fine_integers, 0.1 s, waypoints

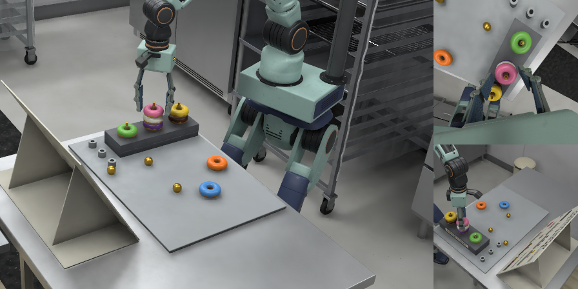R 470 -148 120, 0 0 -100, 43 -91 0, 68. Base. Camera 1871 941 1098, -72 -45 -52, -57 81 9
47046,-14847,12008,-30648,-6842,13,6760,0,0,0

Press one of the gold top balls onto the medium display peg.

47063,-14795,15173,-30673,-6647,-38,6757,0,0,0
